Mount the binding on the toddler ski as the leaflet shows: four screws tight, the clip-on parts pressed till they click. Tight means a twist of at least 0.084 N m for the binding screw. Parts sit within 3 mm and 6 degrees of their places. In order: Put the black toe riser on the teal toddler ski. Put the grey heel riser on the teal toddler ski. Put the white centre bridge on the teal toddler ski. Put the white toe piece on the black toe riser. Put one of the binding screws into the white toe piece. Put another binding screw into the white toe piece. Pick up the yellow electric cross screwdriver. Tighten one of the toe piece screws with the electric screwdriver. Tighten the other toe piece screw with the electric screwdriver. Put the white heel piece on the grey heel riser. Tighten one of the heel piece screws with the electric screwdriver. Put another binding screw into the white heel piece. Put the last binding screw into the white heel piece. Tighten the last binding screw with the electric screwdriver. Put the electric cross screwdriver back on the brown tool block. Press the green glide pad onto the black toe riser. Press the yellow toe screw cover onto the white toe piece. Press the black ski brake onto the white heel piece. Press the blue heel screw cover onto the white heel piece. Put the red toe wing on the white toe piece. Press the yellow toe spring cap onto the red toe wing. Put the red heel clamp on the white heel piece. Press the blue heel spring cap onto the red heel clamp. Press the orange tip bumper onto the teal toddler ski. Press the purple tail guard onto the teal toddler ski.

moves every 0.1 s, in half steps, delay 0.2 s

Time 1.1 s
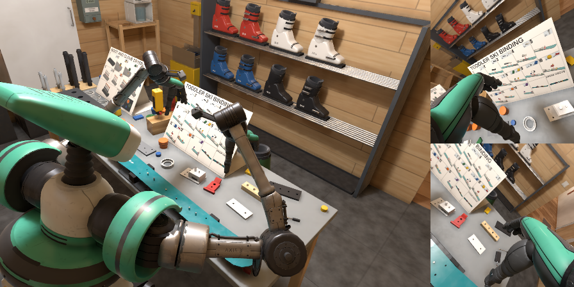C534 R526632432499600500547500588096t515488623i521606624m504606625r487607622l472604602e549642360 L472628508501600500453500412096t515512623i521394624m504394625r487393622l472396602e401640483

hold
R499492498e500492496 L499492498
R498478497e497474488 L498476497e498478494
R497460495502500499500e494454480 L497458495502500499500e500464486
R497448495e493442481 L497446495e506458480
R498444497e492442488 L498444497e509456477
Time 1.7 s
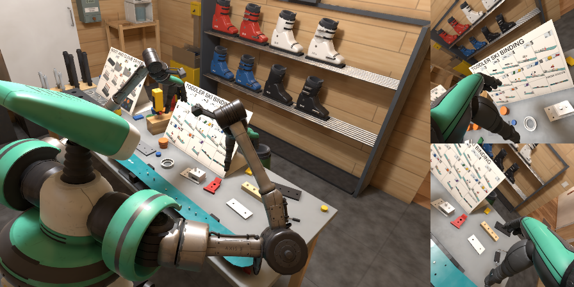C534 R526629432499600500547500588096t515488623i521606624m504606625r487607622l472604602e549640360 L472625508501600500453500412096t515512623i521394624m504394625r487393622l472396602e401638483

R500450500e492448491 L501450497e509458480
R501458502e494454490 L501460502e505462482
R501466502e493458485 L501468502e502466485
R500466500e494458487 L501468502e501466483
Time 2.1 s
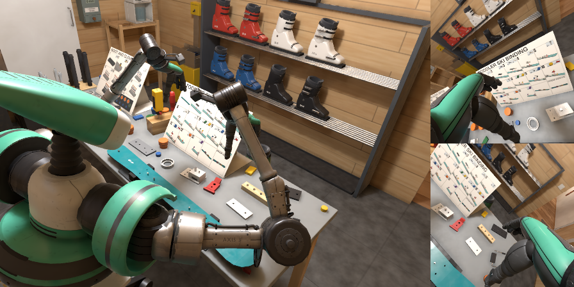C534 R525617431500600501547500588096t515488623i521606624m504606625r487607622l472604602e547628357 L472613507501600501453501412096t515512623i521394624m504394625r487393622l472396602e402628479

R500462500e492456488 L500464500e503464482
R499462503e492452488 L500464500e504464481
R500470504e493454481 L501472502e504470481
R502486503498500501500e495470484 L502488503498500501500e508486486
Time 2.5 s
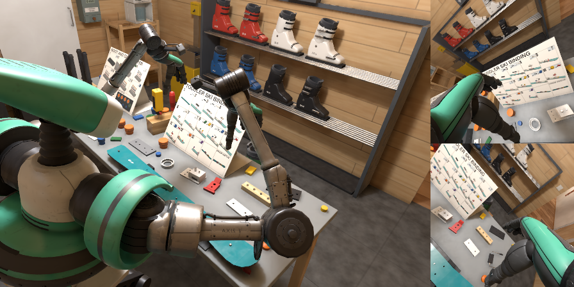C534 R525610432500600500547500588096t515488623i521606624m504606625r487607622l472604602e546619355 L472606508501600501453501412096t515512623i521394624m504394625r487393622l472396602e403620475

L502500503e507500493
L501506502
hold
hold
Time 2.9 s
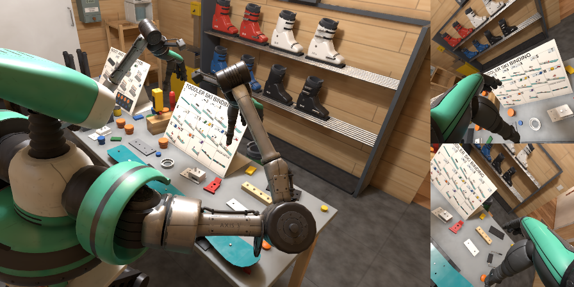C534 R526608432499600499547501588096t515488623i521606624m504606625r487607622l472604602e545613352 L472604508501600499453500412096t515512623i521394624m504394625r487393622l472396602e404617472

hold
R496498498
R492502503500498504500
R485506510503498512500
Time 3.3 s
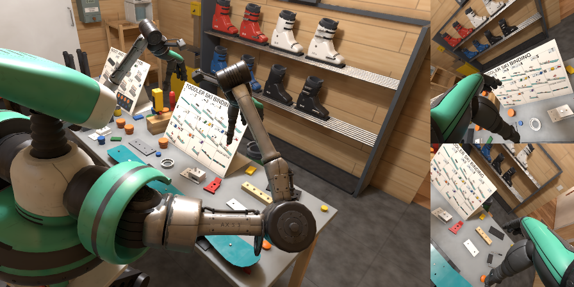C534 R526607432499600500547501588096t515488623i521606624m504606625r487607622l472604602e545613352 L472604508501600500453500412096t515512623i521394624m504394625r487393622l472396602e405617472

R475510516504496521500
R463512521505494530500
R451514524506494539500
R442514528505494549500
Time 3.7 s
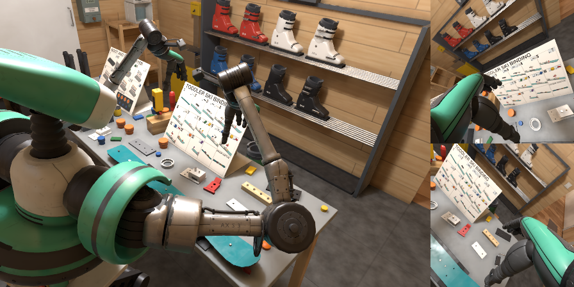C534 R521609435488599501545504589096t515488623i521606624m504606625r487607622l472604602e545614353 L472604508501600500453500412096t515512623i521394624m504394625r487393622l472396602e405617472

R433510528504496559500
R426502528503496569500
R422490526501500580500
R422476523497502592500
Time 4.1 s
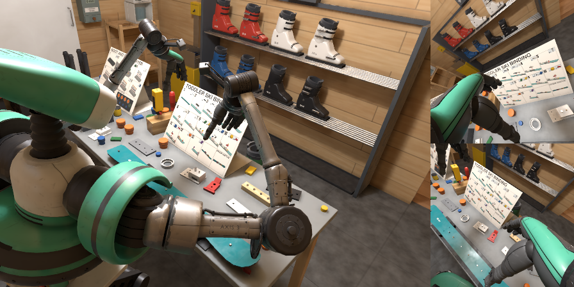C534 R507611440453588503538517591096t515488623i521606624m504606625r487607622l472604602e544619355 L472604508501600500453500412096t515512623i521394624m504394625r487393622l472396602e405617472

R431460522492504602500
R447442522484508612500
R467424519476514622500e486548492
R488408515464516627500e487540480
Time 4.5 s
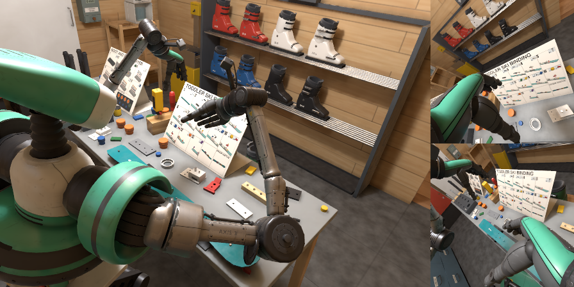C534 R490603446408539503520541589096t515488623i521606624m504606625r487607622l472604602e543628357 L472604508501600500453500412096t515512623i521394624m504394625r487393622l472396602e405617472

R510402512453514632500e488532474
R536406515445510634500e489528471
R562422520438506637500e490524469
R575440526434500634500e491518468
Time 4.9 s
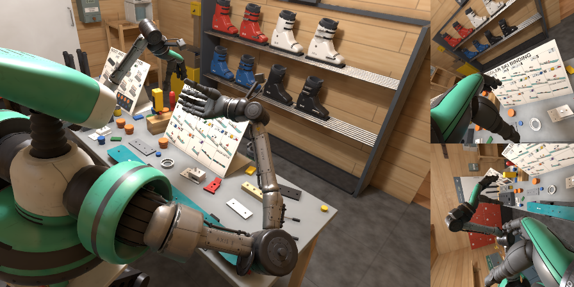C534 R489581449413453515478564573096t515488623i521606624m504606625r487607622l472604602e540636354 L472603508501600500453500412096t515512623i521394624m504394625r487393622l472396602e404617472

R574462524432492628500e494508468
R568484525433486626500
R562508527431482627500
R556530528432480628500
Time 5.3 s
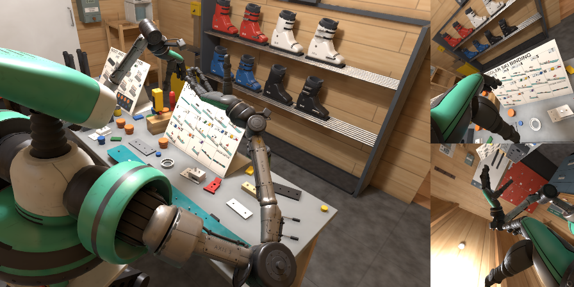C534 R507569456481415550421543544096t515488623i521606624m504606625r487607622l472604602e539640347 L472604508501600500453500412096t515512623i521394624m504394625r487393622l472396602e404617472

R548552527432480628500
R538572523435482629500
R528588518437484628500
R516604511438490627500e497490473
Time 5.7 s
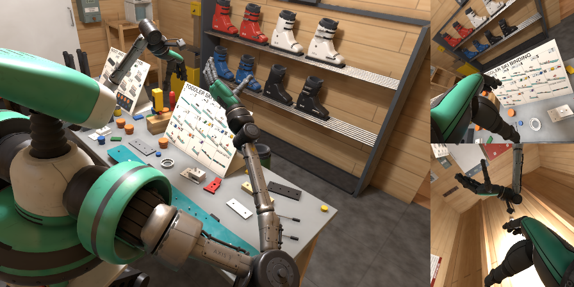C534 R521579463535461585407474526096t515488623i521606624m504606625r487607622l472604602e538638341 L472604508501600500453500412096t515512623i521394624m504394625r487393622l472396602e404617472

R517614504441502620500e498488475
R530616495446518601500e495498482
R545612485448530575500e494510490
R553606476451536557500e491516494
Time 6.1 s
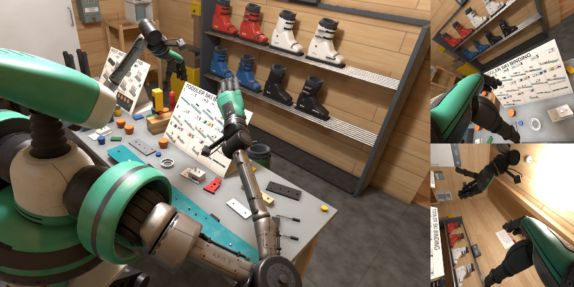C534 R525604465535534587457424548096t515488623i521606624m504606625r487607622l472604602e538636335 L472604508501600500453500412096t515512623i521394624m504394625r487393622l472396602e404617472

R547604466452536547500e490520495
R537598458456532542500e490518495
R526594451455530538500e491516494
R518586446458528534500e492516495
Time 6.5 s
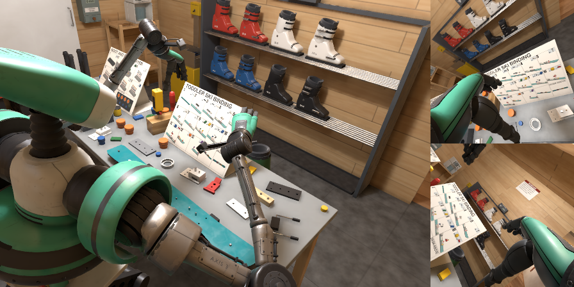C534 R535629458530575559503437578096t515488623i521606624m504606625r487607622l472604602e536639333 L472603508501600500453500412096t515512623i521394624m504394625r487393622l472396602e404617472

R511576446460524530500e492512495
R503570446462520526500e493512497
R500556448466518524500e495508496
R497548450468516520500e496508498
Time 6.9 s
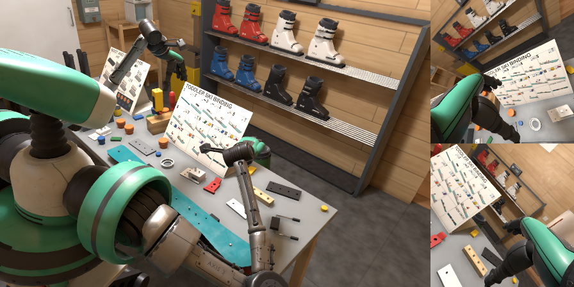C534 R537647445517594530531466589096t515488623i521606624m504606625r487607622l472604602e534643331 L472604508501600500453500412096t515512623i521394624m504394625r487393622l472396602e404617472

R495538456475512516500e494504499
R493530462478510514500e496506498
R495522470483508511500e497504499
R496516479487506506500e500502500
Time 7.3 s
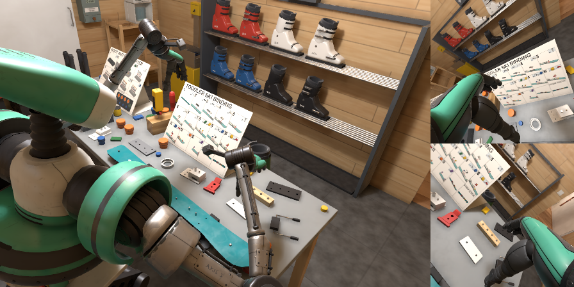C534 R536657434505600509544490589096t515488623i521606624m504606625r487607622l472604602e532645330 L472603508501600500453500412096t515512623i521394624m504394625r487393622l472396602e404617472

R498510485490504504500
hold
hold
hold
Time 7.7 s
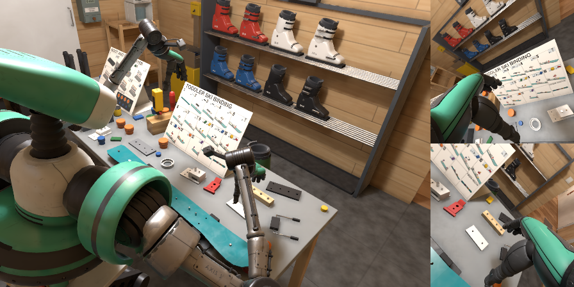C534 R535660430500600500548500588096t515488623i521606624m504606625r487607622l472604602e532645330 L472604508501600500453500412096t515512623i521394624m504394625r487393622l472396602e405617472

hold
Rr500497501
Ri501500500m501500500r500476499l501488505
Ri502500500m502500500r501442481l505457504
Ri502500500r502441455l507438480
Rr503463451l505451456
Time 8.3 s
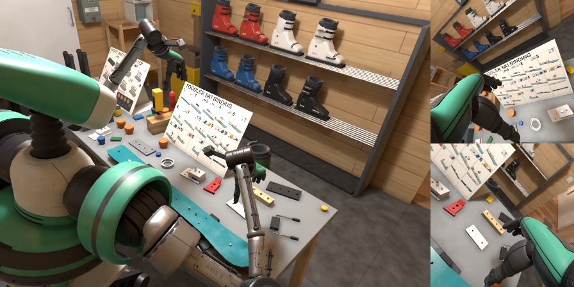C534 R535660430500600500547500588096t515488623i521606624m504606625r488599623l472601604e532645330 L472603508501600500453500412096t515512623i521394624m504394625r487393622l472396602e405617472

Rl503479459
hold
Rr500500497l500501492
R502498503t500501500m500499500r500501496l500501496
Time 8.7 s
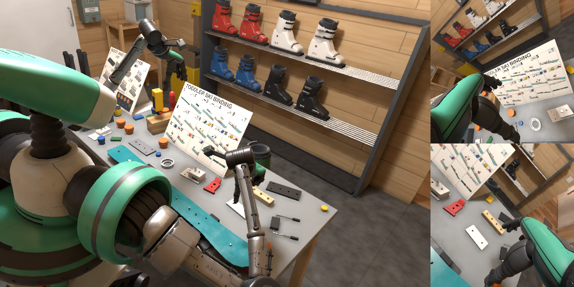C534 R535660430500600500547500588096t515488623i523606624m506606625r490539573l479538568e532645330 L472603508501600500453500412096t515512623i521394624m504394625r487393622l472396602e405617472

R512494511r500501496l500501497
R526498526500498500500t500503501i501497501m500497500
R546518547
R561540563501498502500t500505501i500495501m500497500
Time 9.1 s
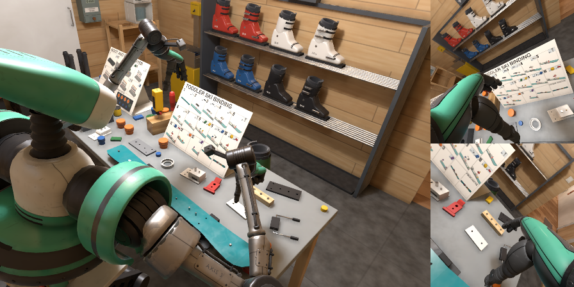C534 R536660431500600500547500588096t515489623i523606624m506606625r490540567l479539560e533645331 L472603508501600500453500412096t515512623i521394624m504394625r487393622l472396602e405617472

R571550571503498501500t500506502
R574552572t500501500i500499500
R575552573503498498500t500503500i500497500m500495500
R573552574t500508501i500496501r500500499l500500499
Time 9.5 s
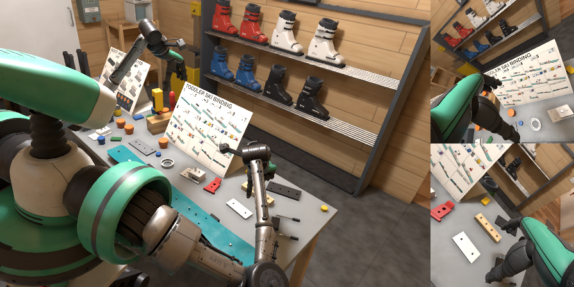C534 R547667442499600500546501589093t515494625i524600626m506602625r490540566l479539560e534646341 L472604508501600500453500412096t515512623i521394624m504394625r487393622l472396602e404617472

R573554574503498498500t500499500i500500499m500499500l501500500
R573554574t500502499i500497499m500496500
R575554573503498498500t500501499m500495500
R574552572t500506499i500494500
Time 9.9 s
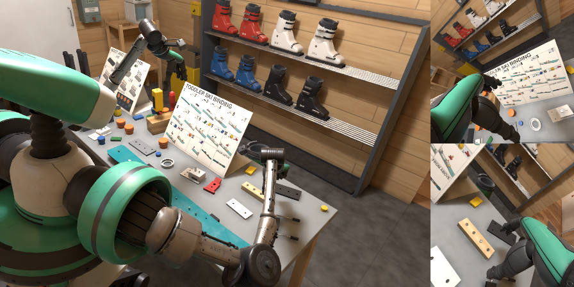C534 R563678458499600500544500590084t515499625i524597626m506598625r490540566l479539559e533650356 L472603508501600500453500412096t515512623i521394624m504394625r487393622l472396602e405617472

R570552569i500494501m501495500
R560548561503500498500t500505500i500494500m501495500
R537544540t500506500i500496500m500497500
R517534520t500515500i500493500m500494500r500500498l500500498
